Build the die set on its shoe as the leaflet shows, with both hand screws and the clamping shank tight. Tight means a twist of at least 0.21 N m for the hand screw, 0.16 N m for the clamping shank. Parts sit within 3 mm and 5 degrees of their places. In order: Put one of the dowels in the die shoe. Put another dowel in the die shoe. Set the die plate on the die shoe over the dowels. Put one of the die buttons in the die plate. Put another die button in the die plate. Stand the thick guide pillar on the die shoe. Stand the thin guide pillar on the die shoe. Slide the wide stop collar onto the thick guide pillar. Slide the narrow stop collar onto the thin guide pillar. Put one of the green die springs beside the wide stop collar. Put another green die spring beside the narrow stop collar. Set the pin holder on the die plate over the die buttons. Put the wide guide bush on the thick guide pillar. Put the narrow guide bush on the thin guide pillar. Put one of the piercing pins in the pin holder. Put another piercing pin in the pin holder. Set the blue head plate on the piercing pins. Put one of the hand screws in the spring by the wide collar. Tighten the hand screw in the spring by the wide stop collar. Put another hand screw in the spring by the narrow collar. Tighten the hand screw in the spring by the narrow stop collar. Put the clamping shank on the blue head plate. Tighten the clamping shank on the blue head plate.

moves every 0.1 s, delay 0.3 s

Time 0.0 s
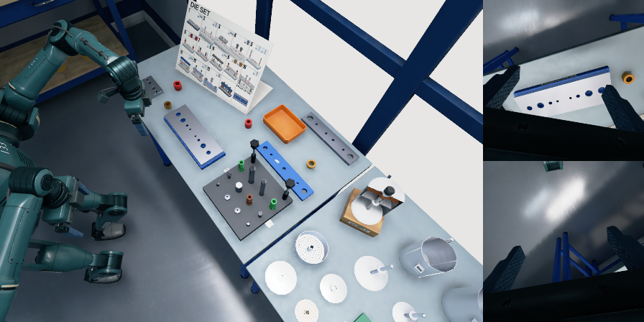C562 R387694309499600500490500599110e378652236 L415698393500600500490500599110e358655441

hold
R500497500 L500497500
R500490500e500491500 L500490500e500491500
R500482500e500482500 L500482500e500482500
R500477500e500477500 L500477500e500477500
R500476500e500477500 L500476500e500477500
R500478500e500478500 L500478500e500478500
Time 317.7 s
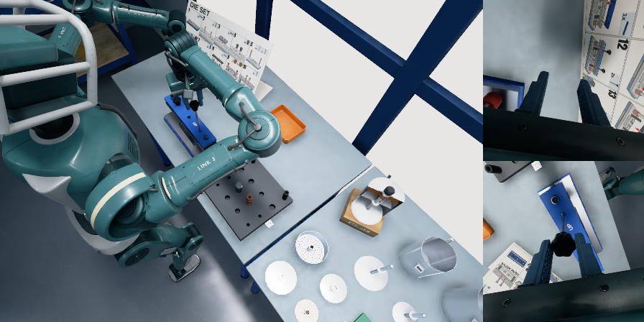C562 R460677391501600499407500463030e507629332 L441716469500600500580500559040e368645460

R500504500
R500505500
R500505500
R500504500
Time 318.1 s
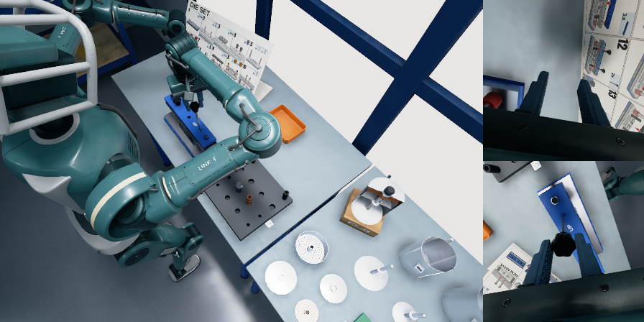C562 R460679391501600499407500463030e507629333 L441716469500600500580500559040e368645460

R500504500
R500504500
R500504500
R501504500
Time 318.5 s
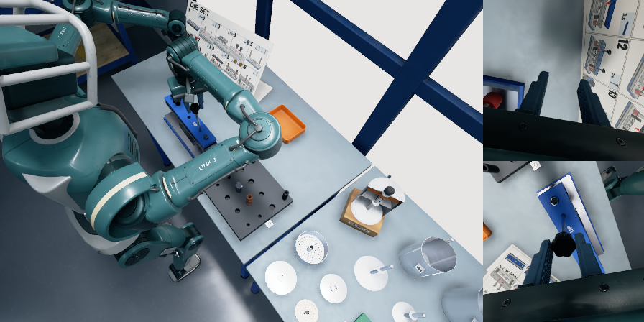C562 R460681391501600499407500463030e507630333 L441716469500600500580500559040e368645460

R501505501500500501500
R502504502499500502500
R502504502498500502500
R502504502
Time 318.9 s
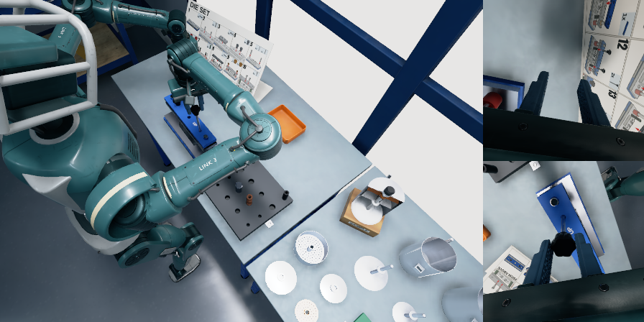C562 R460683391501600499407500463030e507631333 L441716469500600500580500559040e368645460

R501504501500500501500
R500505500
R500505500
R500505500
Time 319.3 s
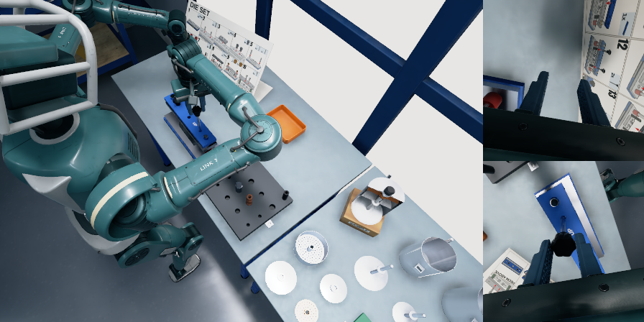C562 R461685391498600497407497463030e508633333 L441716469500600500580500559040e368645460

hold
hold
hold
R500507500
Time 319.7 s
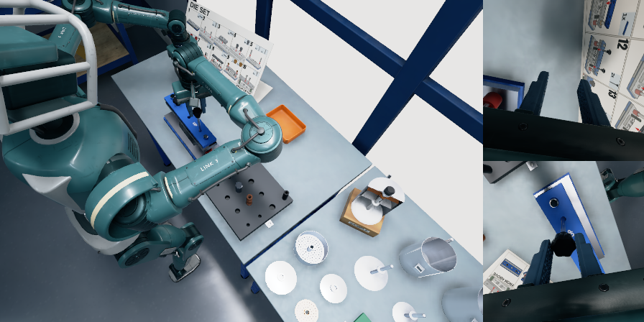C562 R461687391497600497407496463030e508634333 L441716469500600500580500559040e368645460

R499516500501500499500
R498524499
R498527499501500498500
R498526498e501508501
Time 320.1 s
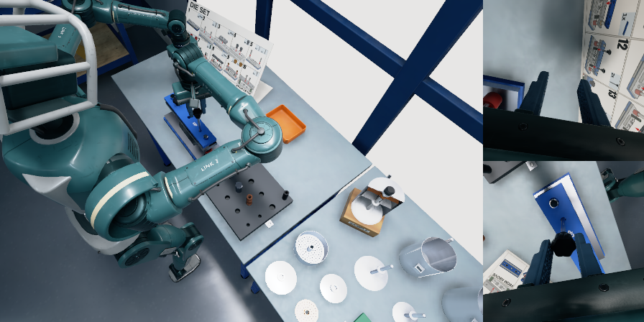C562 R461689391498600497407497463030e508636333 L441716469500600500580500559040e368645460

R498521498501500499500
R499514499
R499508499501500500500
hold
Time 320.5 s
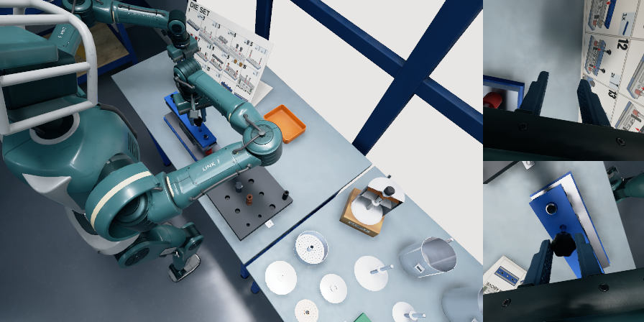C562 R460699390500600498407499463030e509640334 L441716469500600500580500559040e368645460

hold
R499500500
hold
hold
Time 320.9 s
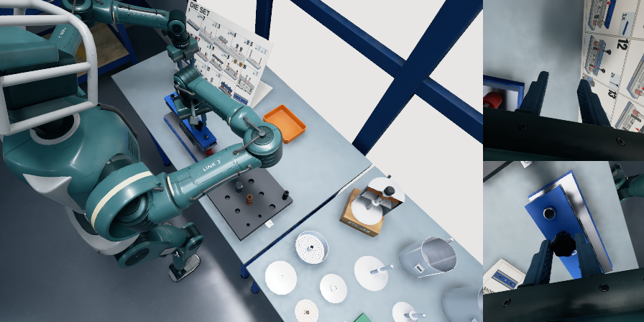C562 R460703390501600500407501463030e509641334 L441716469500600500580500559040e368645460

R499502500
R499504500
R499505500
R499505500
R499506499
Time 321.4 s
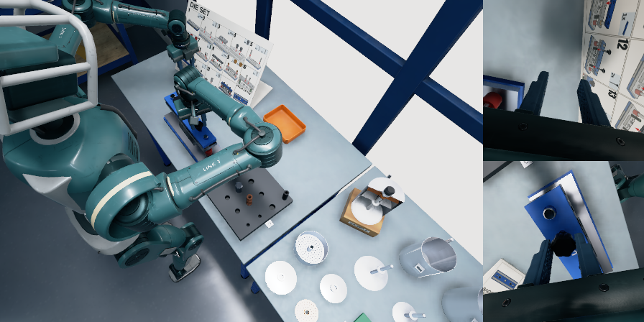C562 R460704390501600500407501463030e509641334 L441716469500600500580500559040e368645460

R499507499
R499508499
R500500500
hold
